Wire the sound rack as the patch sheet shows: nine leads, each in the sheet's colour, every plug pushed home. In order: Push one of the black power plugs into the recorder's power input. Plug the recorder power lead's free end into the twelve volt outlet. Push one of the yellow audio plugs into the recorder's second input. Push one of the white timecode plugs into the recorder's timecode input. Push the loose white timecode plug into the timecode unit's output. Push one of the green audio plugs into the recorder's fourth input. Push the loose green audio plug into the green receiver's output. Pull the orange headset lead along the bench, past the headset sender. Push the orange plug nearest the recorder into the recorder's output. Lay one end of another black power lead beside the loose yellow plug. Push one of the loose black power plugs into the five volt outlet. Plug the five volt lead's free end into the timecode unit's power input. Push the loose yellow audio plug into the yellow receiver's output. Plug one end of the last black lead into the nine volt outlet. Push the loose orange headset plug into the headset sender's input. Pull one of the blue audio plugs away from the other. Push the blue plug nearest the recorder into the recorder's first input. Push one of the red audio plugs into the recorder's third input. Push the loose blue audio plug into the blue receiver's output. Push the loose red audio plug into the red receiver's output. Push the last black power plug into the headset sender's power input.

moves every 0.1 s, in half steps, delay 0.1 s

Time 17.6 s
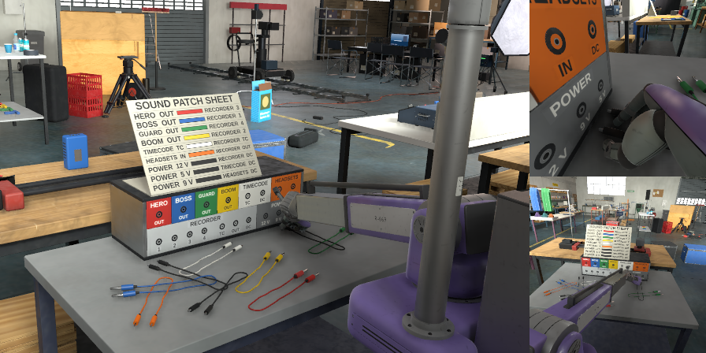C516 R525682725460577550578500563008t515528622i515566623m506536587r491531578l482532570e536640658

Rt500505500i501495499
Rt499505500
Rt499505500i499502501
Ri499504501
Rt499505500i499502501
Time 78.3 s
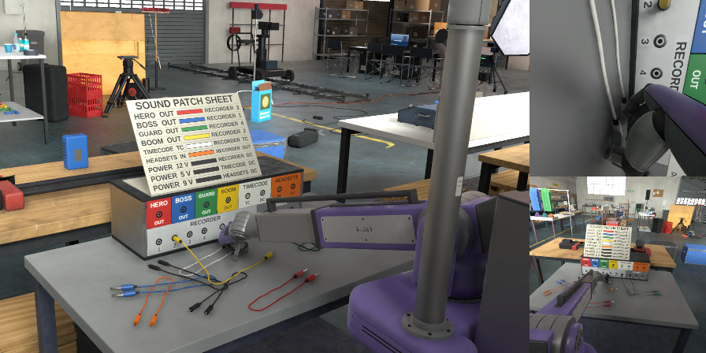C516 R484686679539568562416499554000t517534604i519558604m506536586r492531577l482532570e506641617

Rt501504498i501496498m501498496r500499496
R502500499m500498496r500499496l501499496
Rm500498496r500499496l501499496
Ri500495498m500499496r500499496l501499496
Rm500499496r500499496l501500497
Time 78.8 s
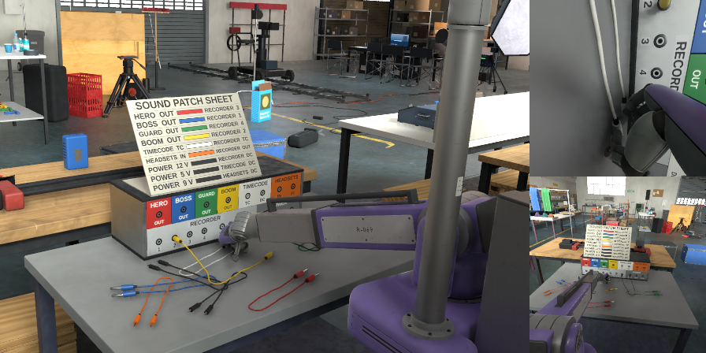C516 R484686679539568562416499554000t518536604i519558604m507533579r492530572l483530563e506641617

Rm500499496r500499496l501500498
hold
Rm500500497r500500496l500501498
hold
hold
R504492498m500501498r500500497
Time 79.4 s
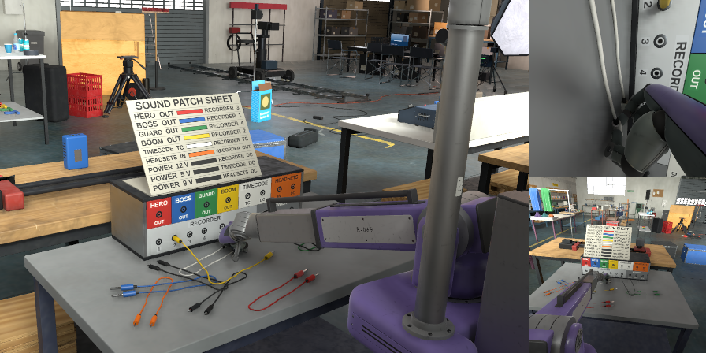C516 R484686679539568562416499554000t518536604i519558604m507532574r492529567l483531559e506641617

R505484496500498500500
R508482492500496500500
R508486488500492500500
R509490485500488500500
R509492485500482500500
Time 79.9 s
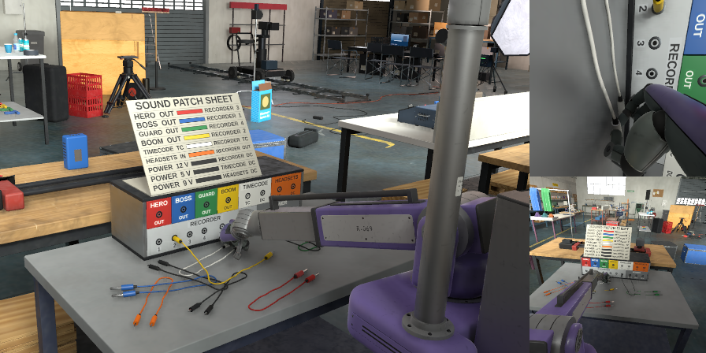C516 R485683677537568563414499551000t518536604i519558604m507533572r492529566l483531558e509638615

R511494485500480500500
R511496485500478500500
R510498483500478500500
R512500482500478500500
R512498482500478500500
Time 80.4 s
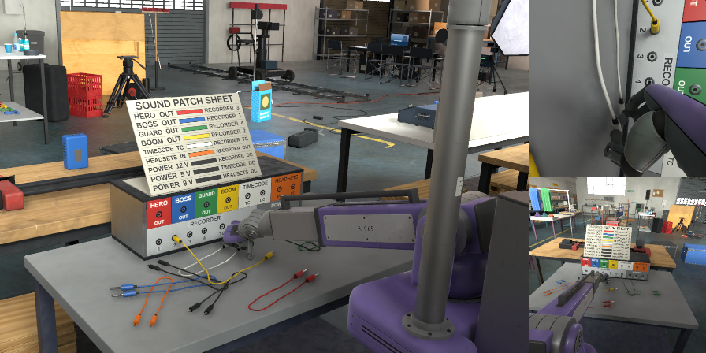C516 R487682673525568569406500535000t518536604i519558604m507533572r492529566l483531558e517638613

R510498483500478500500
R508498483498478501500
R510498483498478501500
R509498485500478500500
R508498488500480500500
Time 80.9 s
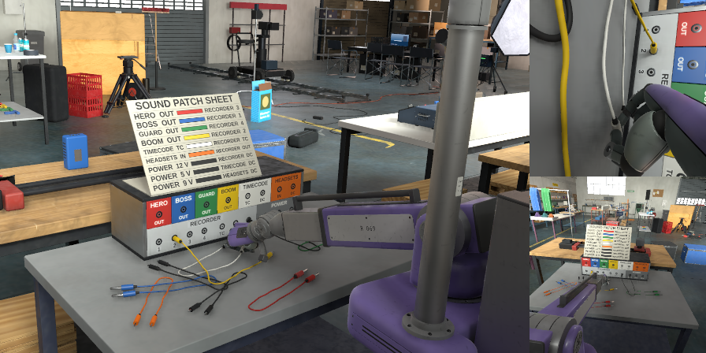C516 R488682669512568572401500516000t518536604i519558604m507533572r492529566l483531558e525637612

R506502489500482500500
R506506489500488500500
R503512492500494500500t499503498
R502516495
R501512497
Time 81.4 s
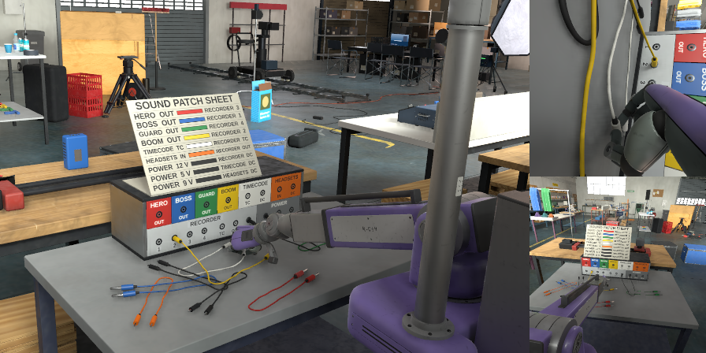C516 R489684667504568573400500506000t518536604i519558604m507533572r492529566l483531558e529639612

R502504499
hold
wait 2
Rt500502499i501496498
Rt500501499i500499499r500500499
Rt500499500i500501500r500500501
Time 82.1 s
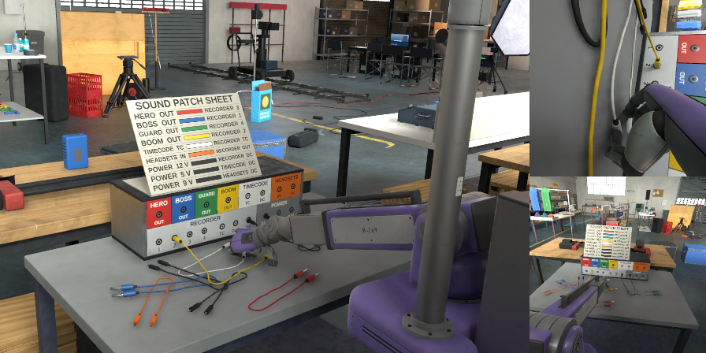C516 R489685667504568573400500506000t517536604i519558604m507533572r492529566l483531558e529640612

Rr499500500
Rt500498500i500501500r500500499
Rr500500499
Rt500496502i499503501
Rt500493500i499508501m500501503r500500503l500500502
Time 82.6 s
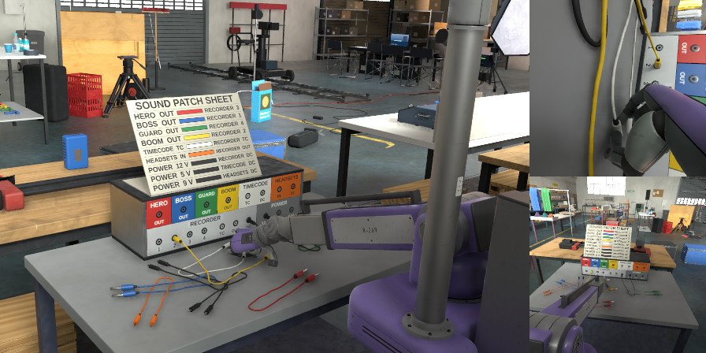C516 R489686667504568573400500506000t517534604i519560604m507533572r492529566l483531559e529640612

Rt500493500i499509501r499501505l500499506
Rm500500508r499501506l500500505
Rt500500499i499504500m500501506r499502505l500500506
R502490499t500502499r500502504l500500505
R501480502i500499500m500501503r500501503l500500505
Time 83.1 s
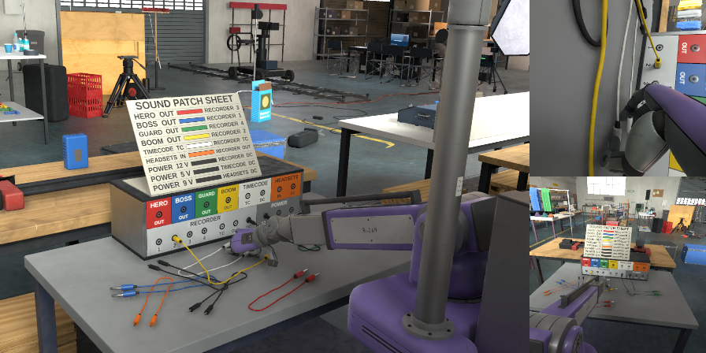C516 R489686667504568573400500506009t517527604i517570605m507534580r491531573l482531565e529639612

R500470504t500501500i500497500m500501503r500501502l500501502
R497466508r500500502l500501502
R494472511500508500500i500498500m499501503l500501502
R491484515500516500500m499501503r500500501
R486492519500522500500l500501502
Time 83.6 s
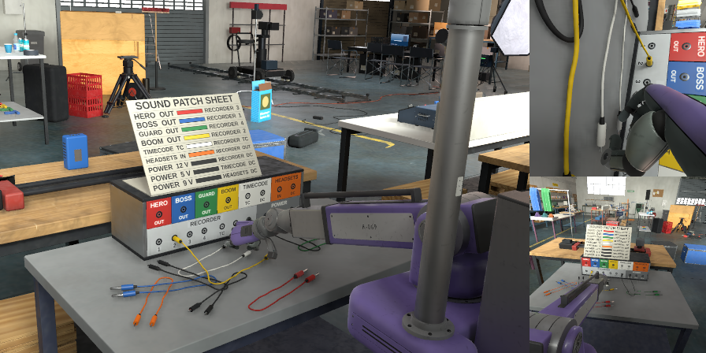C516 R488679668507568573400500509007t517529604i518567605m506535584r492531577l482532569e526634613

R485496522501524502500m500501503
R483496522501524502500m500501502
R483498522500524500500
R482498523500524500500
R482498523500524500500
